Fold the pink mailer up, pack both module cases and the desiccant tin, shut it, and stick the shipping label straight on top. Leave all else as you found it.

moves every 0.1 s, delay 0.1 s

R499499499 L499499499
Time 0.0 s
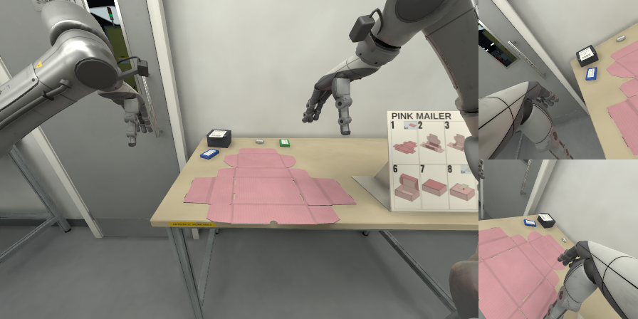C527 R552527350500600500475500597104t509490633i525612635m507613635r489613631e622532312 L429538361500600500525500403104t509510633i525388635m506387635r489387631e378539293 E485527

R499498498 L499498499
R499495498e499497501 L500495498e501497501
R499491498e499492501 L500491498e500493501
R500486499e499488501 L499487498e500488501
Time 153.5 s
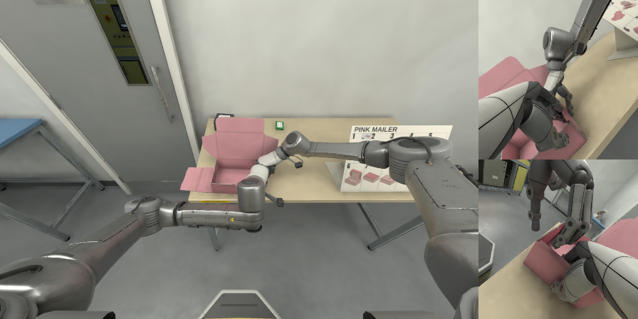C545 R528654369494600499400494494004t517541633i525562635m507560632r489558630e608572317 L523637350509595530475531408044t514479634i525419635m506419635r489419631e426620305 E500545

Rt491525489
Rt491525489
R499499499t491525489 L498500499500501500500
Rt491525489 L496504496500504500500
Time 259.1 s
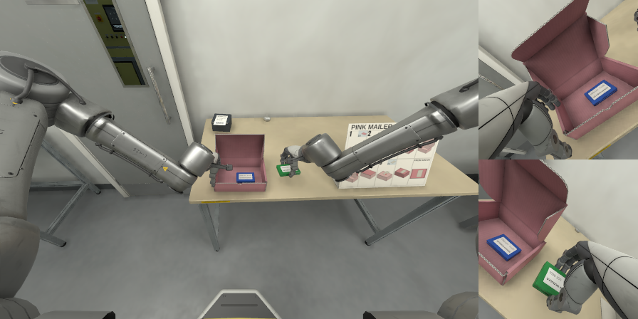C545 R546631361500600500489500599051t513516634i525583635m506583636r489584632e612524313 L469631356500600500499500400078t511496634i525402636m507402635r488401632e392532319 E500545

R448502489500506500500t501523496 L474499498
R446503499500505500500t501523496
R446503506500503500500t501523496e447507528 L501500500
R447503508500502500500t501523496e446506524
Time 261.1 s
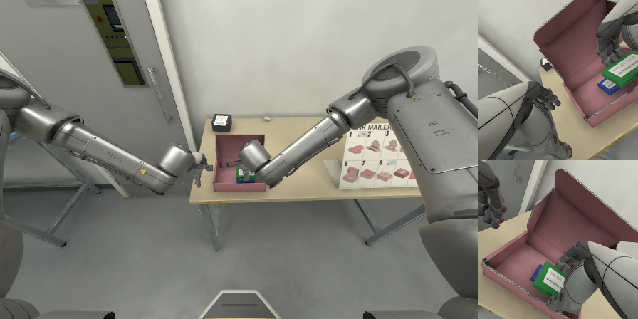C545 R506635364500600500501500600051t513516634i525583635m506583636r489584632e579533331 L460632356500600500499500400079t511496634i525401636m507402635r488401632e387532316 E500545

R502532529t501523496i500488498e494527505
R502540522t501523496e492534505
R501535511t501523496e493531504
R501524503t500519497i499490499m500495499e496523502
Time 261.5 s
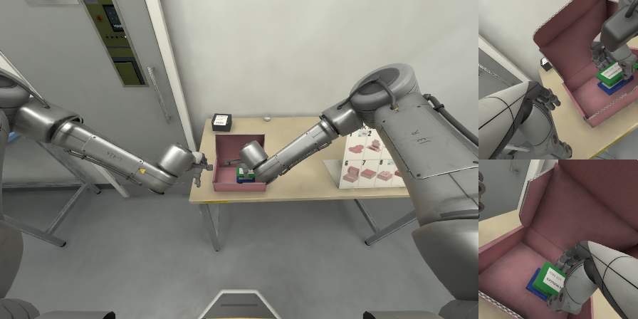C545 R507648373501600499500501600051t513516634i526583635m506583635r489584632e576543332 L460631355500600500499500400079t511496634i525401636m507402635r488401632e387531315 E500545

R500511499t500507500i499496500m500498500r500499500 Le502498502
R500505497t500499500i499500500m500501500r500501500
Ri500501500
Rm500501500r500501500
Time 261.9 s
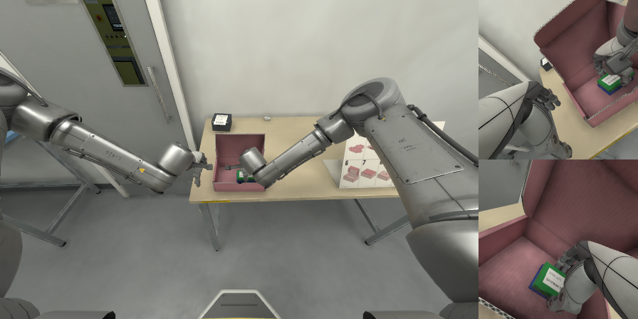C545 R507652373500600500500500600054t513514634i525584636m507584636r489585632e575547333 L460631356500600500499500400079t511496634i525401636m507402635r488401632e387531316 E500545

Rt500500499i500501500m500501500r500501500
Rt500498500i500503500m500503500r500503500
Rt499495500i500507500m500506500r500507500
R501499499t499493500i500509500m500509500r500509500
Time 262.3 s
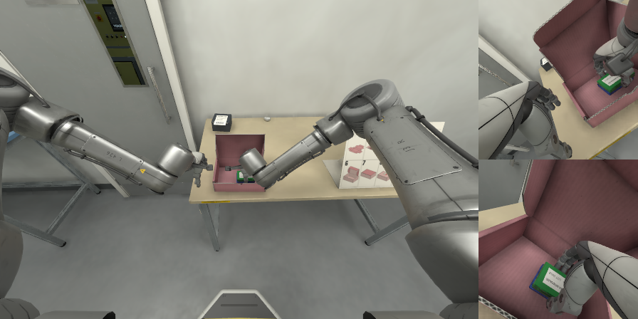C545 R507652373500600500500500600060t512512634i525588636m507588636r489589632e575547332 L460631356500600500499500400079t511496634i525401636m507402635r488401632e387531316 E500545

Rt499495500
hold
hold
hold
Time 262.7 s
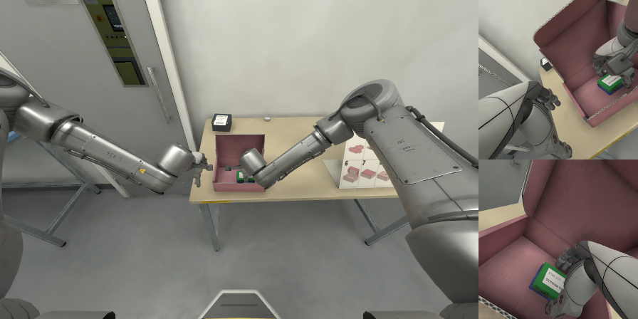C545 R507652373500600500500500600072t511507634i525594636m507595636r489595632e576547332 L460631356500600500499500400079t511496634i525401636m507402635r488401632e387531316 E500545

hold
R501477493t500501500 L491499499t500498500i500502500m500503500r500503500
R501456486 L481499499t500497500i500501500m500501500r500505500
R502449475e509461494 L475498498t500490500i500505500m500503500r500505500
R506458466e512464492 L475499497t500499500i500502500r500501500
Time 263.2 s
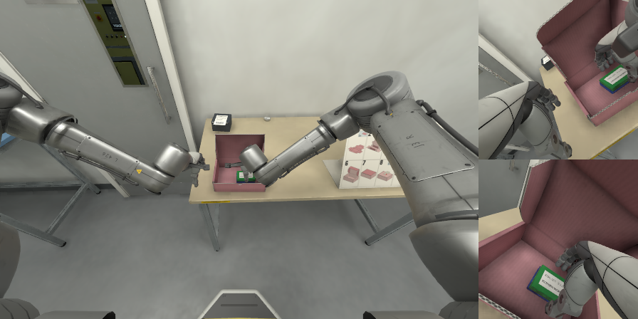C545 R507642370500600501501499600071t512507634i525594636m507595636r489595632e579537331 L455631356500600500499500400075t511494634i525403636m507403635r488405632e382531311 E500545

R519472463e521475490 L476499498t500498500i500504500m500505500r500503500
R533484466e532486488 L478500500t501497500i500504500m500505500r500505500
R547493478e543492484 L487498501t501496500i500504500m500505500
R557498490e548495479 Lt500501500i499500500m500501500
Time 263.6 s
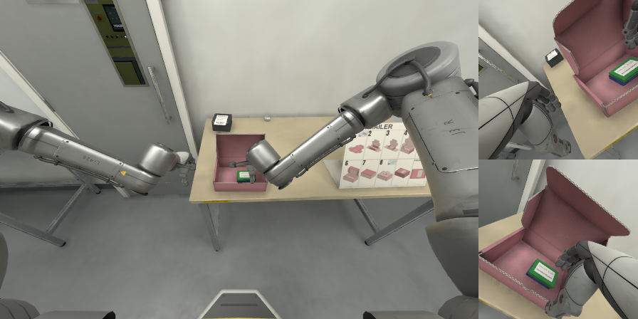C545 R519631357500600501501499600071t512507634i525594636m507595636r489595632e592530326 L446631356500600500499500400063t512488634i525409636m507409635r488410632e376530306 E500545

R560500500499501500500e550496475 Lt500494500i500504500m500502500
R559498506499502500500e549498472 Lt500499500i500501500
R555499516499504500500e545506473 Lt500497500i500502500
R550499526500505500500e536507477 Lt500501500
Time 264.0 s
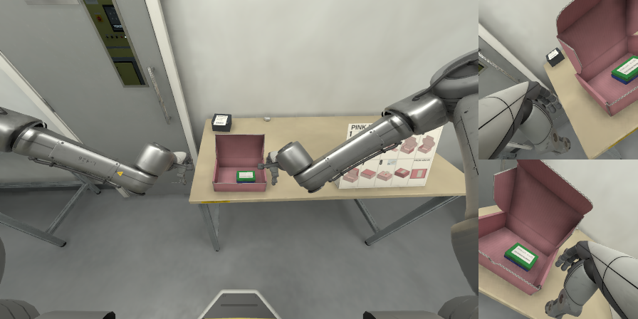C545 R539631358500600500502500600071t512507634i525594636m507595636r489595632e611529315 L445631356500600500499500400059t513486634i525411636m507411635r488411632e375530306 E500545

R545498534500506500500
R543499538500507499500 L500500499
R541498541500507499500
R541498541501507500500e503499497
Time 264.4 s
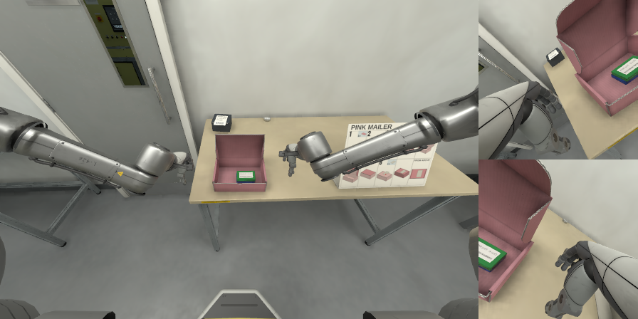C545 R557631372500600499511501599071t512507634i525594636m507595636r489595632e618529309 L445631356500600500499500400059t512487634i525411636m507411635r488411632e375530306 E500545

R540498540501507500500e498499501
R541498540501507500500e499505502
R541497541501507499500e501513503
R539498538501507499500e498512505
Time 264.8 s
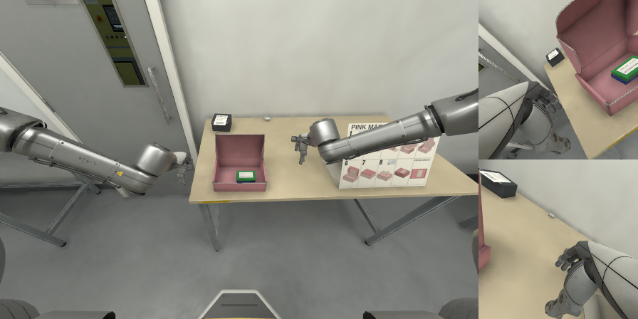C545 R576631392500600499521501598071t512507634i525594636m507595636r489595632e619530309 L445631356500600500499500400059t512487634i525411636m507411635r488411632e375530306 E500545

R525499524501505500500
hold
hold
R498498498501500499500
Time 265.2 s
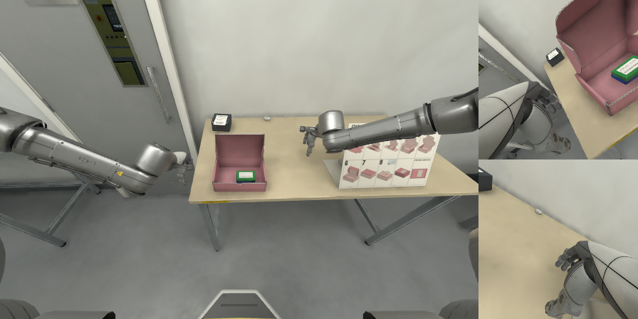C545 R582631398499600499526501597071t512507634i525594636m507595636r489595632e619531309 L445631356500600500499500400059t512487634i525411636m507411635r488411632e375530305 E500545

hold
hold
R499500499
hold
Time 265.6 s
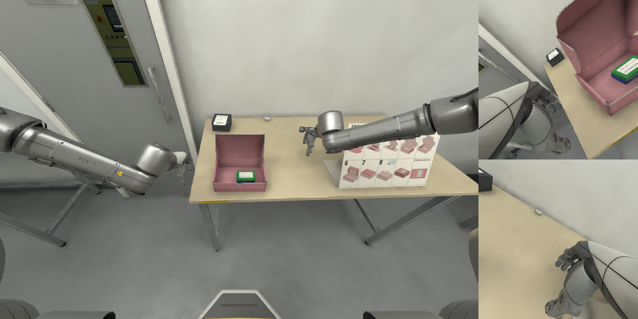C545 R582630398500600500526500597071t512507634i525594636m507595636r489595632e619532310 L445631356500600500499500400059t512487634i525411636m507411635r488411632e375530306 E500545

R499500498
hold
hold
hold
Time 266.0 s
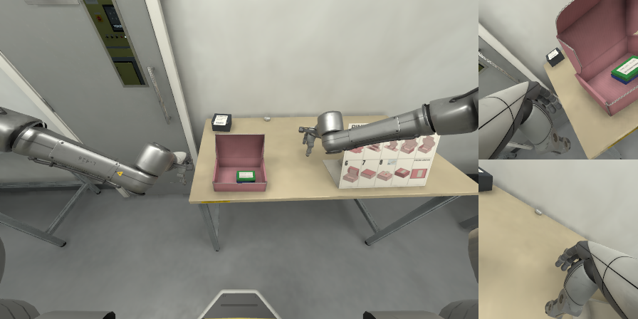C545 R582631398500600500526500597071t512507634i525594636m507595636r489595632e619532310 L445631356500600500499500400059t512487634i525411636m507411635r488411632e375530306 E500545

B502499502
B508496509
B517491520
B526486531
B534482540
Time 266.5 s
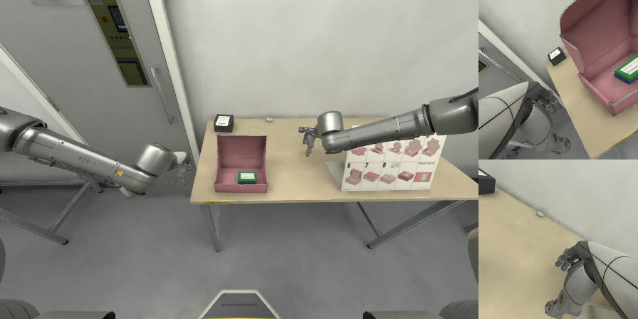C545 R582630399500600500526500597071t512507634i525594636m507595636r489595632e619532312 L445631357500600500499500400059t512487634i525411636m507411635r488411632e376530308 E500545

B541480548
B547477554
B551475559
B553474561
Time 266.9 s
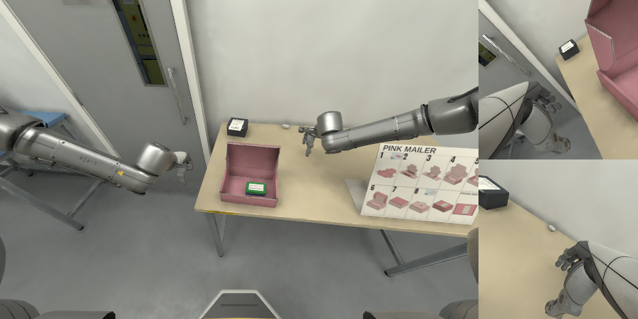C545 R582631398500600500526500597071t512507634i525594636m507595636r489595632e618532310 L445631356500600500499500400059t512487634i525411636m507411635r488411632e375530306 E500545

B553475562
B551476560
B548477556
B542479549
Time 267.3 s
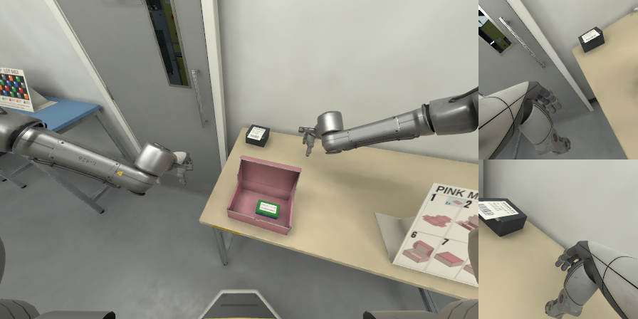C545 R582631398500600500526500597071t512507634i525594636m507595636r489595632e618532309 L445631355500600500499500400059t512487634i525411636m507411635r488411632e375530305 E500545

B536482542
B528486533
R499497497 B519490523
B509494512
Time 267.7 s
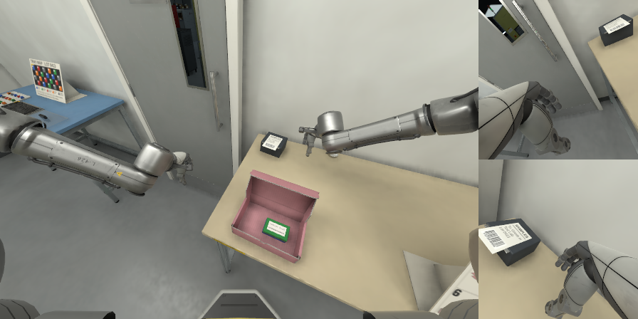C546 R582631397500600500526500597071t512507634i525594636m507595636r489595632e618532308 L445631355500600500499500400059t512487634i525411636m507411635r488411632e375530304 E500545

hold
hold
hold
hold
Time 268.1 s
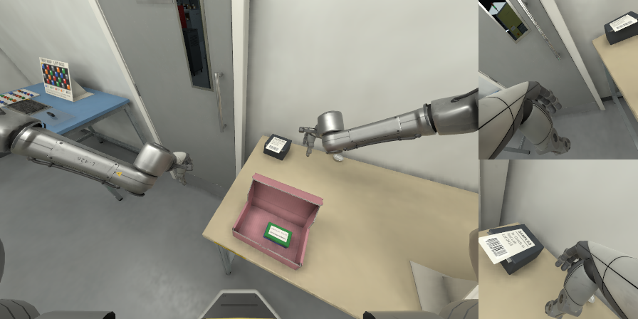C545 R582630398500600500526500597071t512507634i525594636m507595636r489595632e619532310 L445631356500600500499500400059t512487634i525411636m507411635r488411632e375530306 E500545

hold
hold
hold
hold
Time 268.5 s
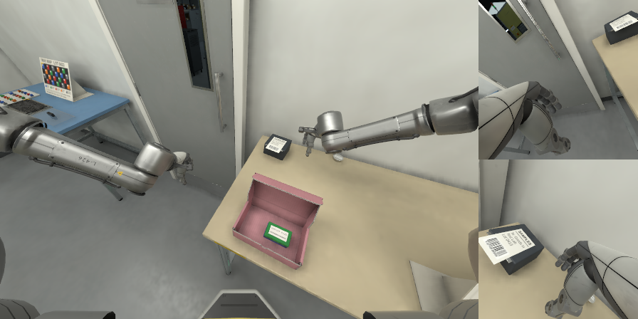C545 R582631398500600500526500597071t512507634i525594636m507595636r489595632e619532309 L445631356500600500499500400059t512487634i525411636m507411635r488411632e375530305 E500545

hold
hold
R510502501501508501500
R521505502502516502500
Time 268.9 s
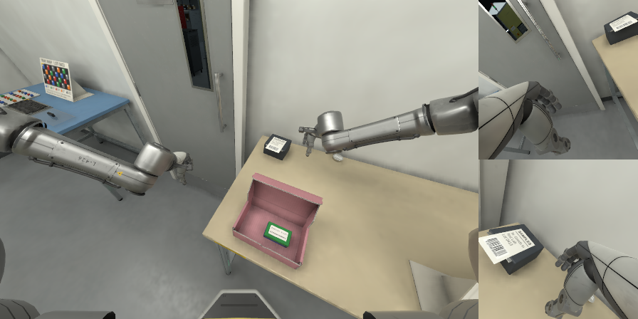C545 R583631398500600500529500596071t512507634i525594636m507595636r489595632e619532310 L445631356500600500499500400059t512487634i525411636m507411635r488411632e375530306 E500545

R527506502503520502500
R527505503503521501500
R527506502503521501500e498508503
R526506503503520502500e497508504
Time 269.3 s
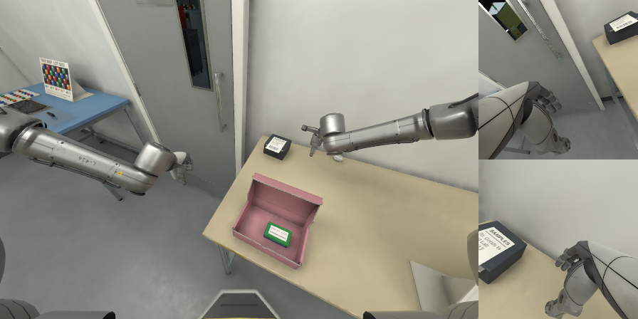C545 R594634400498600505556497583071t512507634i525594636m507595636r489595632e620536310 L445631356500600500499500400059t512487634i525411636m507411635r488411632e375530306 E500545

R526506503504520502500e497511505
R526506503503520501500e496510505
R526506502503521501500
R526505503503521501500
